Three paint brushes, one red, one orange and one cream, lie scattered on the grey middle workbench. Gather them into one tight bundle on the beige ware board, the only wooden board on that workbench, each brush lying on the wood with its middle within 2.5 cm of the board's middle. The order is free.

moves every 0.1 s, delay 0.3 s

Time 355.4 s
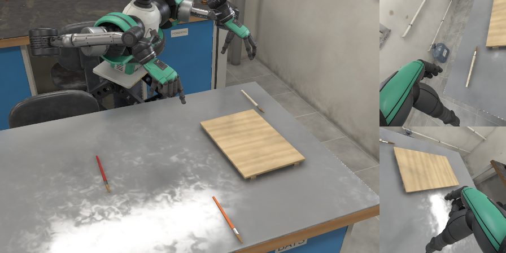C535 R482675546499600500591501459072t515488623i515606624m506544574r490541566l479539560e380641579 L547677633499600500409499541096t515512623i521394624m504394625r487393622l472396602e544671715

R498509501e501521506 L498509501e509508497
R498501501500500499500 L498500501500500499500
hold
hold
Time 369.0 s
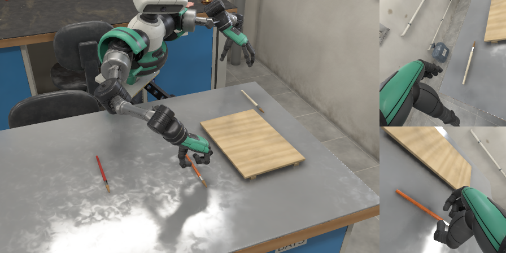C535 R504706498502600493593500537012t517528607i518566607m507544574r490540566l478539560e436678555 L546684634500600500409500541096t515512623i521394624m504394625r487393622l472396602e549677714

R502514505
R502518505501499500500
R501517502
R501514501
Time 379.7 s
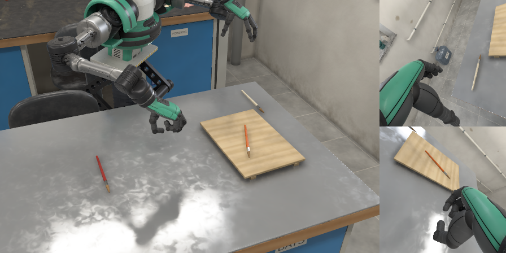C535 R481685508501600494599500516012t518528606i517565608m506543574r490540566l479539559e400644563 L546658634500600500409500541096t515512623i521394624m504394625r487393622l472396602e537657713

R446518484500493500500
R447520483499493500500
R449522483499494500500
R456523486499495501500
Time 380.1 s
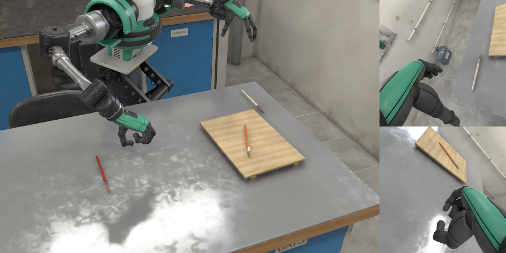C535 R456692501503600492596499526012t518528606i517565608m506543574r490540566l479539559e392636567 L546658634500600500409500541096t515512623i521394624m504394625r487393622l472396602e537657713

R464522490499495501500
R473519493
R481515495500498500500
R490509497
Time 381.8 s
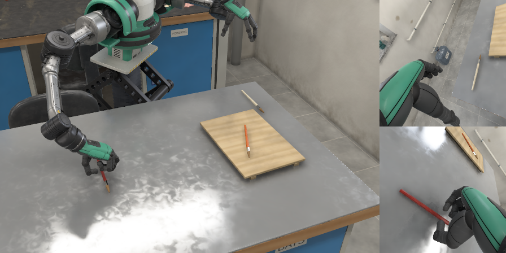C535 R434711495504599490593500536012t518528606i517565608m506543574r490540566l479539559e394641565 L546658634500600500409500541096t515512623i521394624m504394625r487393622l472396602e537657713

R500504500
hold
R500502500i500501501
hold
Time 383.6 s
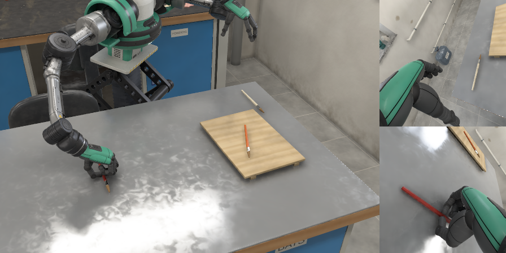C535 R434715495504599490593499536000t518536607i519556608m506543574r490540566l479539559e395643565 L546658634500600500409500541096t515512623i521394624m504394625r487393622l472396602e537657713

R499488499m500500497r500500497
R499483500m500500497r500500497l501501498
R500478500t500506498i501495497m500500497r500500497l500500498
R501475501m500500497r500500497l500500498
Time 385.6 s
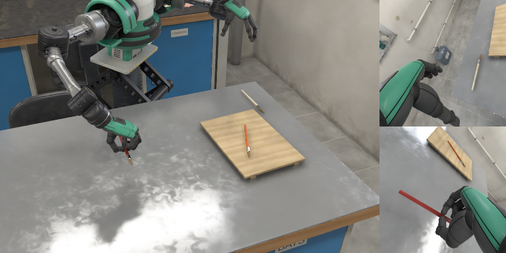C535 R455694502502600491596500529000t517536606i519555608m506545563r490542556l478542551e391637567 L546658634500600500409500541096t515512623i521394624m504394625r487393622l472396602e537657713

R555495517500506499500
R556497517500506499500
R557498516500506500500
R556500516501506500500
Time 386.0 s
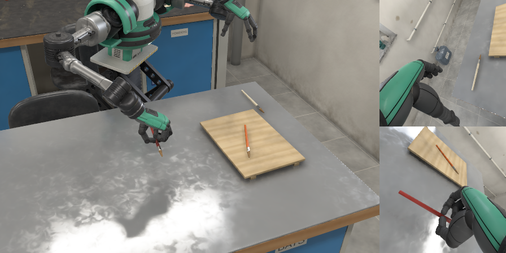C535 R481692509501600493598500520000t517537606i519555608m506545563r490542556l478542551e398643563 L546658634500600500409500541096t515512623i521394624m504394625r487393622l472396602e537657713

R556500516501506500500
R554502518500507500500
R554504519500507500500
R554505520500506499500
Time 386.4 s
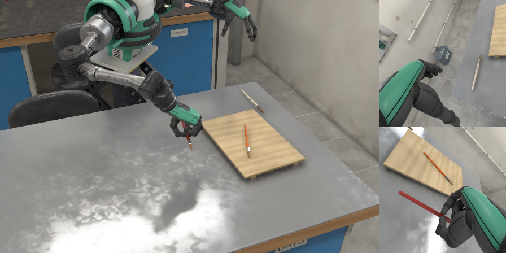C535 R504692516500600494599500511000t517537606i519555608m506545563r490542556l478542551e412653560 L546658634500600500409500541096t515512623i521394624m504394625r487393622l472396602e537657713

R555505519501506499500
R555508518500506500500
R554511517500506500500
R548514514500505500500
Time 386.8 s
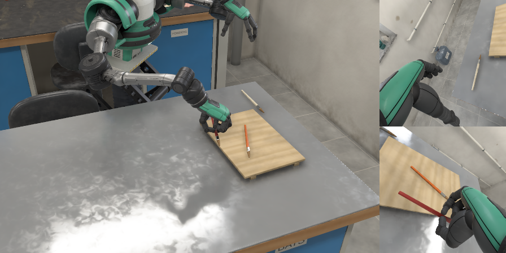C535 R526693523500600495600500502000t517537606i519555608m506545563r490542556l478542551e429659561 L546658634500600500409500541096t515512623i521394624m504394625r487393622l472396602e537657713

R538515511500504500500
R527515508500503500500
R518514505500502499500
R508509502
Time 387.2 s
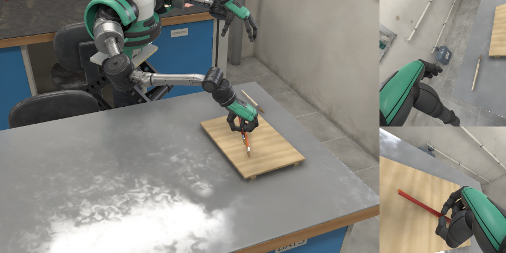C535 R546698529499600496600501495000t517537606i519555608m506545563r490542556l478542551e447661565 L547658634500600500409500541096t515512623i521394624m504394625r487393622l472396602e537657713

hold
hold
hold
R500500500
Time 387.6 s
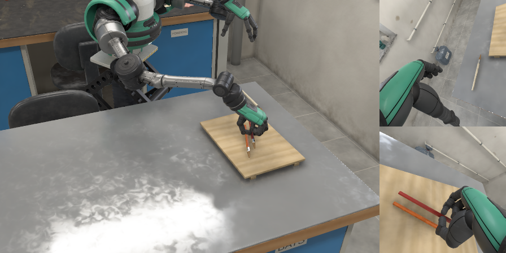C535 R551702531500600497600500493000t517537606i519555608m506545563r490542556l478542551e452662567 L546658634500600500409500541096t515512623i521394624m504394625r487393622l472396602e537657713

hold
R501502501501501500500
R502505502503502500500t501505498i501493495
R502509502504502500500
R502511501
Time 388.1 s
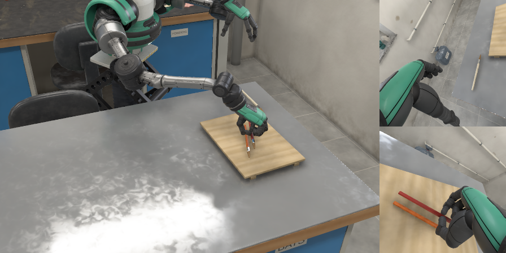C535 R551702531500600497600500493000t517537606i519555608m506545563r490542556l478542551e452662567 L546658634500600500409500541096t515512623i521394624m504394625r487393622l472396602e537657713

R501511500501500500500
R500508500
R500504500
hold
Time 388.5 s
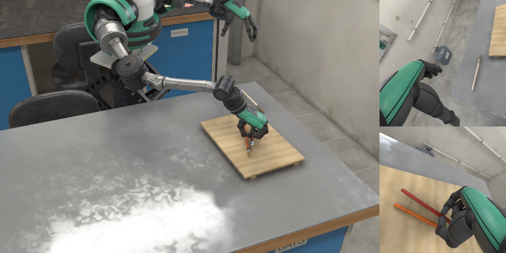C535 R552706531500600501600500491000t518536606i519555607m506544563r490542556l478542551e453664568 L546658634500600500409500541096t515512623i521394624m504394625r487393622l472396602e537657713

R500500501
hold
Rt500504498i501495497
Rt500501499i500498499
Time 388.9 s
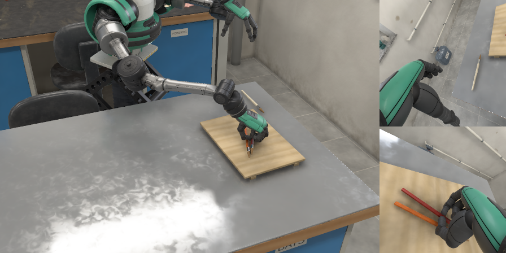C535 R552708531500600501600500491000t518536606i519555607m506544563r490542556l478542551e454664569 L546658634500600500409500541096t515512623i521394624m504394625r487393622l472396602e537657713

R499498500t500499500i500501500
R499497500t500498500
R500496500t500498500i500502500
R500497500t500497500i499505500m500500501r500500501l500500501
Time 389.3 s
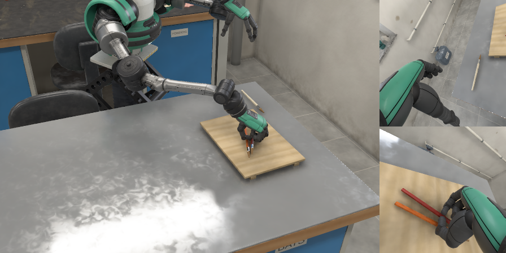C535 R552708531500600501600500491000t518536606i519555608m506544563r490542556l478542551e453664568 L546658634500600500409500541096t515512623i521394624m504394625r487393622l472396602e537657713

Ri499505500m500499506r500500503l500499504
Rm500498507r500499503l501497504
Ri500502500m500499507r500498507l500499504
R500498500t500497500i500503500m500500506
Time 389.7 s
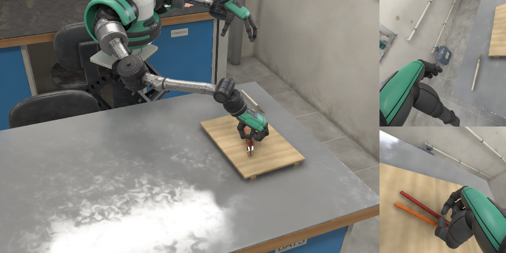C535 R552707531500600501600500491002t518534606i519557608m506545563r490542556l478542551e453664568 L546658634500600500409500541096t515512623i521394624m504394625r487393622l472396602e537657713

R499492501t499496501i499505500m500501504r500500504l500500502
R499485503t499496500r500500502
R500478508500499500500t500498500r500500502l501500502
R501474516501497500500m500500501
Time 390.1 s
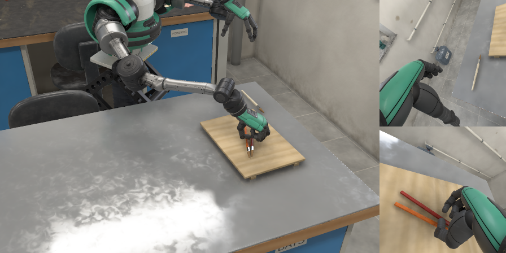C535 R552706531500600501600500491007t518531606i518563608m506543572r490540564l478540556e453663568 L546658634500600500409500541096t515512623i521394624m504394625r487393622l472396602e537657713

R502474529501494500500l500500502
R504478540502492500500
R506484548502490500500e497498498
R507490552502489500500
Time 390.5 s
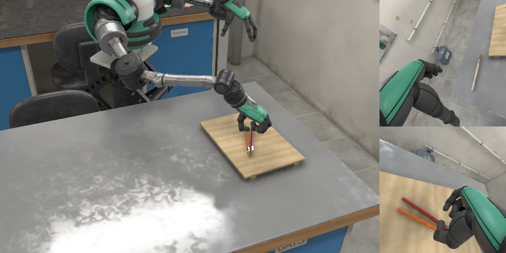C535 R552698536500600501600500494012t518528606i517566608m506543574r490540566l479540558e451661567 L546658634500600500409500541096t515512623i521394624m504394625r487393622l472396602e537657713

R507497555502489501500l501500501
R508502556502489501500
R508507554502489500500
R509511553503489500500
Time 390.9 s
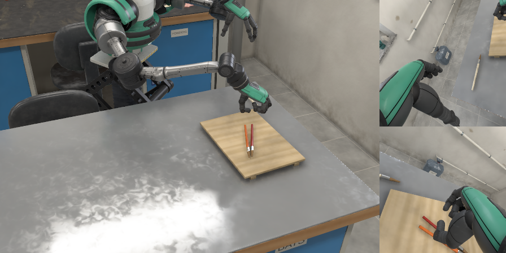C535 R555692553500600503600500506012t518528606i517566608m506543574r490540566l478539559e451661566 L546658634500600500409500541096t515512623i521394624m504394625r487393622l472396602e537657713

R509515552503489500500
R508518549502490501500
R506519542501492501500
R505519534501493500500
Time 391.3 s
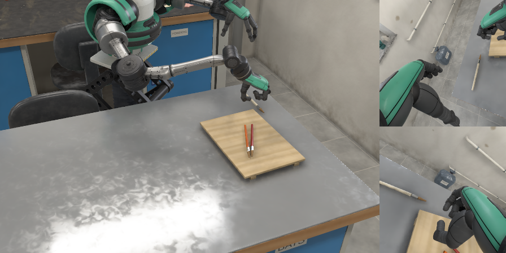C535 R559695578499600506597500523012t518528606i517566608m506543574r490540566l479539560e455665570 L546658634500600500409500541096t515512623i521394624m504394625r487393622l472396602e537657713

R503518524501495500500
R502516515501497500500
R501509508
hold
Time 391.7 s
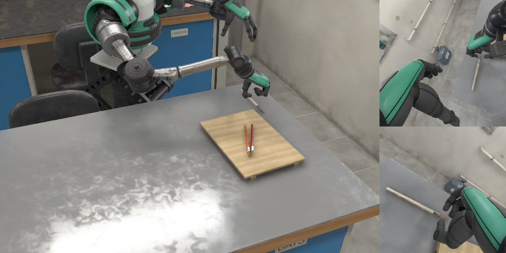C535 R561703594497600507594500534012t518528606i517566608m506543574r490540566l479539560e458669573 L546658634500600500409500541096t515512623i521394624m504394625r487393622l472396602e537657713

R499500500
hold
hold
hold
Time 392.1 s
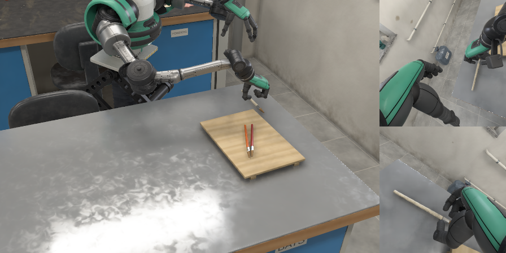C535 R562706597497600508593500536012t518528606i517566608m506543574r490540566l479539560e459670574 L546658634500600500409500541096t515512623i521394624m504394625r487393622l472396602e537657713

R502503505
R503507509500499500500
R504512511
R503515508
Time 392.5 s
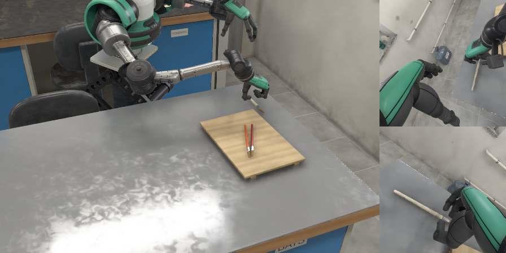C535 R562707597497600508593500536012t518528606i517566608m506543574r490540566l479539560e459670574 L546658634500600500409500541096t515512623i521394624m504394625r487393622l472396602e537657713

R502515506
R501513502
R500510500
R499508500
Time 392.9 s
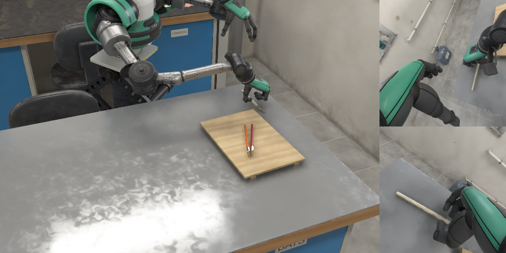C535 R563712601497600508593500537012t518528606i517566608m506543574r490540566l479539560e460672575 L546658634500600500409500541096t515512623i521394624m504394625r487393622l472396602e537657713

R500504500
hold
hold
hold
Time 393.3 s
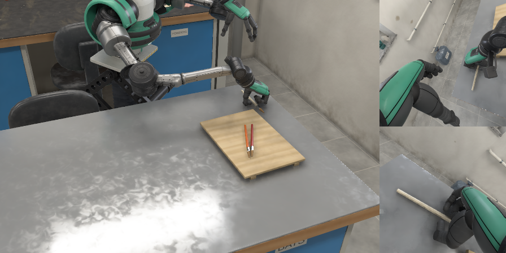C535 R563715601497600508593500536011t518528606i517566607m506543574r490540566l479539560e460674576 L546658634500600500409500541096t515512623i521394624m504394625r487393622l472396602e537657713

Rt500505501i501496501
hold
Ri501496501
Rt500502500i500495500
Ri500495500
Rt500502500i500495500
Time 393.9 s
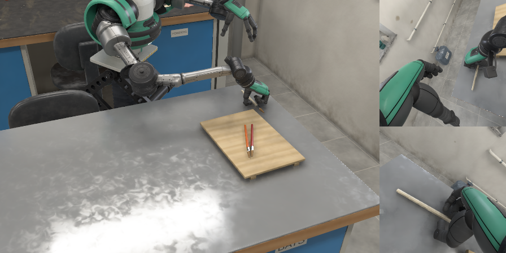C535 R563715601497600508593500536006t518532606i518563608m506543574r490540566l479539560e460674576 L546658634500600500409500541096t515512623i521394624m504394625r487393622l472396602e537657713

Rt500503501i500496501
Ri500496501
Rt500503500i501496500
R499504500t500501500i500500501
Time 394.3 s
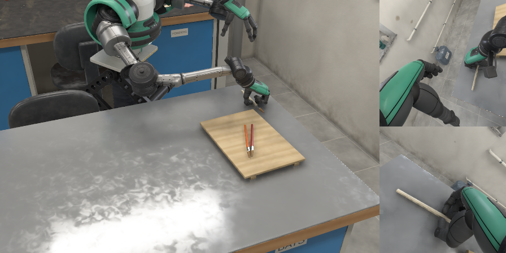C535 R563715601497600508593500536002t518534606i518557607m507543574r490540566l479539560e460674576 L546658634500600500409500541096t515512623i521394624m504394625r487393622l472396602e537657713

Rt500500499i500499499m500500499l500500499
R499502500t500502498i500497498m500500497r500500497l500500498
R498498500t501504498i501495498l500500497
R498492499m500500497r500500497
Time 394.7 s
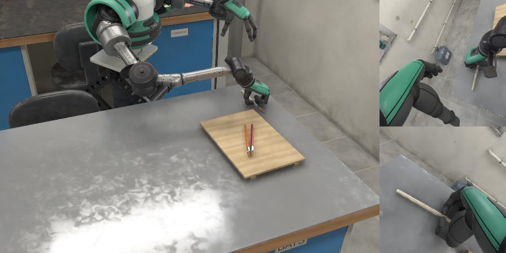C535 R563715601497600508593500536000t518536606i519555608m507543574r490540566l479539560e460674576 L546658634500600500409500541096t515512623i521394624m504394625r487393622l472396602e537657713

R499486499t501505498i501494498m500500497r500500497l501500498
R500480499t501506498m500500497r500500497l501501498
R500477501m500500497r500500497l501501498
R501475501m500500497r500500497l500500498
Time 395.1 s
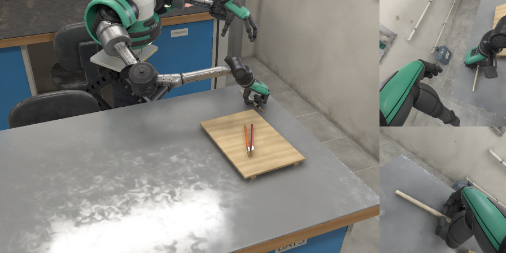C535 R563714601497600508593500536000t518536605i519554607m507543571r490540563l479540557e460673576 L546658634500600500409500541096t515512623i521394624m504394625r487393622l472396602e537657713

R500477500m500500497l500500498
R500483500m500500497r500501497l500500498
R500491500
Rt500506497m500501498l500501498
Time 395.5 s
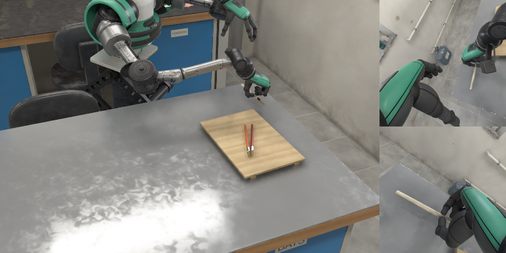C535 R563705601497600508593500536000t518536606i519554608m507544567r490540560l479540554e461670575 L546658634500600500409500541096t515512623i521394624m504394625r487393622l472396602e537657713

hold
Ri501494496m500501498r499501499
R499497495500501500500
R497491485500503500500
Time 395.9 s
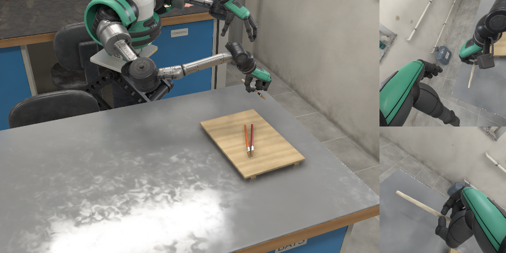C535 R563701601497600508593500536000t518536606i519554608m507544564r490541557l479541552e461669575 L546658634500600500409500541096t515512623i521394624m504394625r487393622l472396602e537657713

R496486472500505500500r500502499
R496484461501507500500
R495485452501508500500
R495487447501509500500
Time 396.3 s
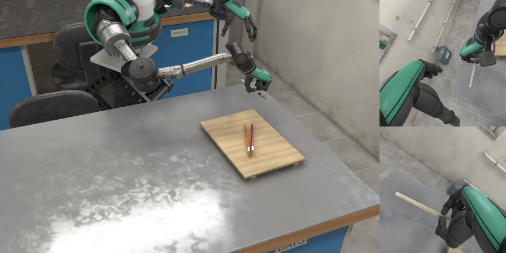C535 R563699597497600508594500534000t518536606i519554608m507545562r490542556l478541551e460667573 L546658634500600500409500541096t515512623i521394624m504394625r487393622l472396602e537657713

R494490444500510500500
R494493442500510501500
R493496441501510500500
R494501441501510500500
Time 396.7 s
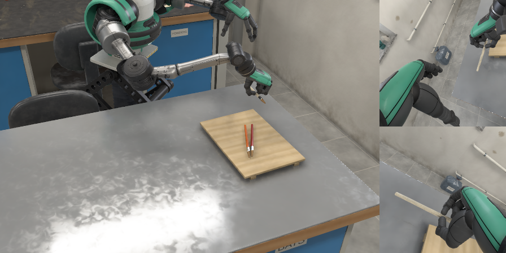C535 R561693577498600510597500523000t518536606i519554608m507545562r490543556l478541551e457664570 L546658634500600500409500541096t515512623i521394624m504394625r487393622l472396602e537657713

R494505442500510500500
R494509444500509500500
R495512450500509500500
R497515459500508500500
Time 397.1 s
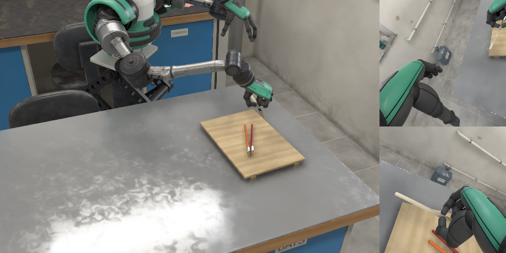C535 R558693553499599511600500509000t518536606i519554608m507545562r490543556l478541551e457660569 L546658634500600500409500541096t515512623i521394624m504394625r487393622l472396602e537657713

R499517470499505500500
R500518479499504500500
R500513488
R500507495
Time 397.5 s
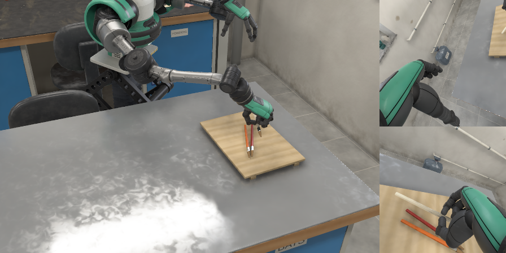C535 R556698534500599513600500497000t518536606i519554608m507545562r490543556l478541551e463657572 L546658634500600500409500541096t515512623i521394624m504394625r487393622l472396602e537657713

hold
hold
hold
hold
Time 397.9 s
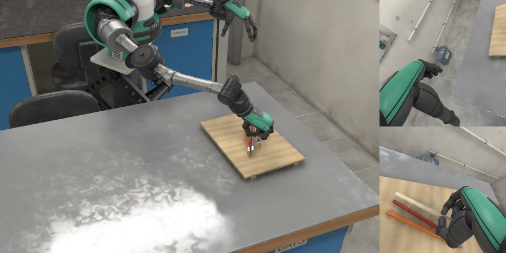C535 R556703529501599512600500494000t518536606i519554608m507545562r490543556l478541551e465656574 L546658634500600500409500541096t515512623i521394624m504394625r487393622l472396602e537657713

R500500500500502500500
R500502500501504500500
R500504500502505500500
R499506500502506499500
R499507500501505499500
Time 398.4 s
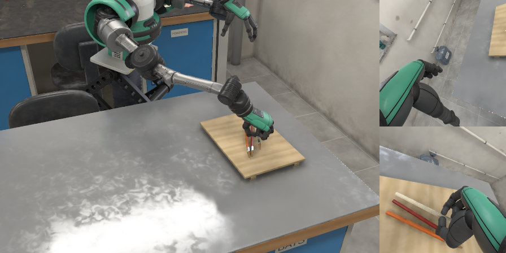C535 R556703529501599512600500493000t518536606i519554608m507545562r490543556l478541551e464657573 L546658634500600500409500541096t515512623i521394624m504394625r487393622l472396602e537657713

R499509500501504500500
R500508500
R500508500t501505498
hold
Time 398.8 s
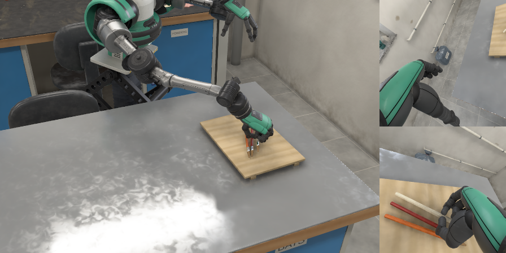C535 R556705530502599514599500486000t518536606i519554608m507545562r490543556l478541551e462660572 L546658634500600500409500541096t515512623i521394624m504394625r487393622l472396602e537657713

hold
hold
Rt500504498i501495497
R499499500t500501499i500498499
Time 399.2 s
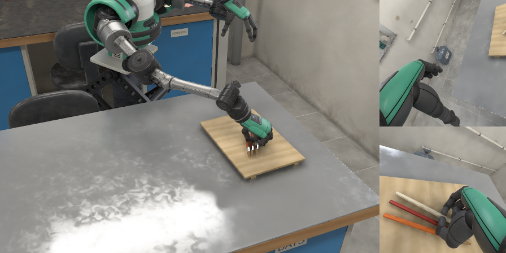C535 R556708529502599515599500484000t518536606i519554608m507545562r490543556l478541551e462660573 L546658634500600500409500541096t515512623i521394624m504394625r487393622l472396602e537657713

R499497500t500499500i500501500
R500495501t500499500
R500492501t500498500i500502500
R499491501t500497500i499505500m500500501r500499501l500500501
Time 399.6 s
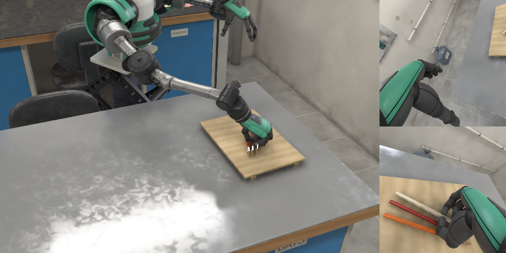C535 R556708529502599514599500484000t518536606i519554608m507545562r490543556l478541551e462660572 L546658634500600500409500541096t515512623i521394624m504394625r487393622l472396602e537657713

R499494500i499506500m500499505r500498504l500500503
Rt500499500m500499506r500499503l500499503
Rm500500506r500498506l501498505
Ri500501500m499500506r500499504l500499503
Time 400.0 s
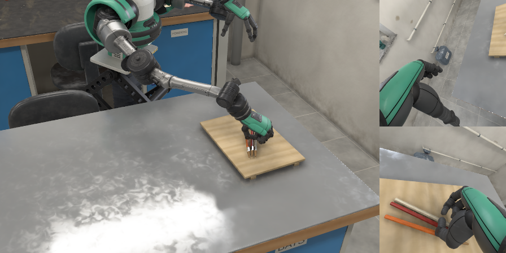C535 R555705530502599514599500484003t518533606i518558608m507545563r490543556l478541551e461660572 L546658634500600500409500541096t515512623i521394624m504394625r487393622l472396602e537657713

Rm499500505r500500504l500500503
Rt500497501i500503500m500499504r500500502l500500502
R496500501500498500500t499492500i499508499m500500502r500500502
R493500501500497500500t499488501i498513500r500500502l501500501
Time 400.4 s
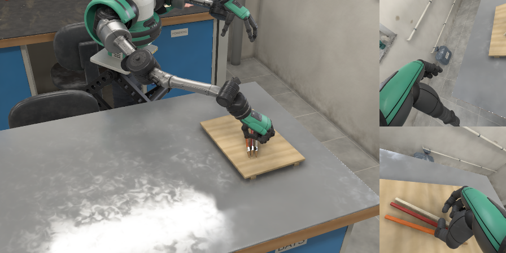C535 R556705530502599514599500484005t518533606i518561608m506544571r490541562l478540556e462660572 L546658634500600500409500541096t515512623i521394624m504394625r487393622l472396602e537657713

R490501501500496500500t497487501i498513500r500500502l501500501
R490502501500496500500t498491501i499509500
R493506501500497500500r500499501
R498510501t500498500l500499501
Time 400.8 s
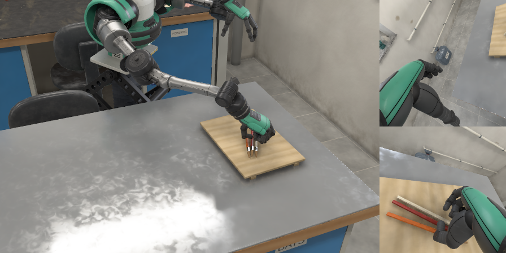C535 R554705530502599514599500486016t517525606i517569608m506543574r490541565l478540558e460660571 L546658634500600500409500541096t515512623i521394624m504394625r487393622l472396602e537657713

R500511500
R500507500t501499500
R500503500
hold
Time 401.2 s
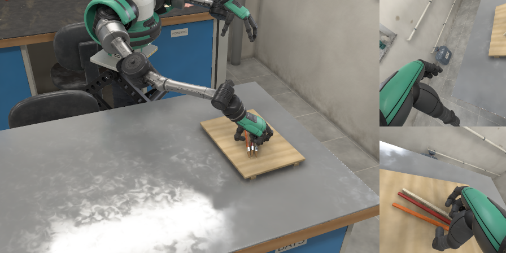C535 R552708530501599514600500491030t515516607i516578608m506544574r490540566l479539559e458662570 L546658634500600500409500541096t515512623i521394624m504394625r487393622l472396602e537657713

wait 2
R500502500t501504499i501495500
Rt501510499i501489500
Rt500502499i500497499r500500499
Rt500504499i500497499m500500498r500501498l500501498
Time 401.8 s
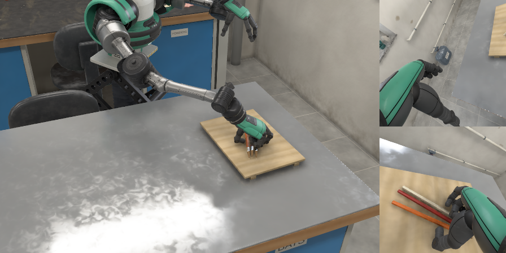C535 R552709530501599514600500491030t516516607i516578608m506544574r490540566l479539560e458662570 L546658634500600500409500541096t515512623i521394624m504394625r487393622l472396602e537657713

Rt501505499i501496498m500500497r500500497l501500497
R500501500t501506499m500500497r500500497l501501497
Rt501505499i501495499m500500497r500500497l501501497
Rt500504500i500497500m500500497r500500497
